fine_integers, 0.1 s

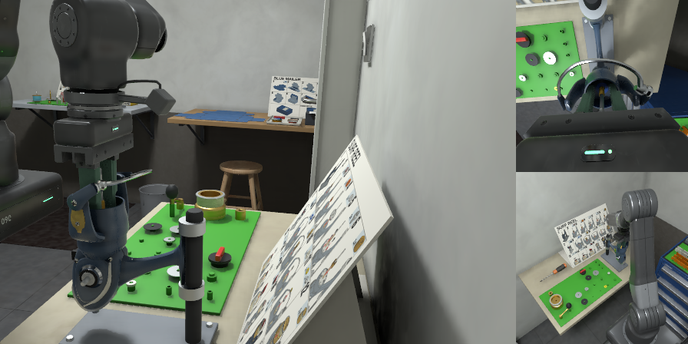R 475 -273 178, 0 0 -100, 1 -100 0, 28. Base. Camera 747 -768 373, -13 96 -25, 99 15 5
47525,-27284,17849,31392,188,42,2788,0,0,0

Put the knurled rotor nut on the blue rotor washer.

47644,-27372,19751,31384,188,59,2788,-7,3,1
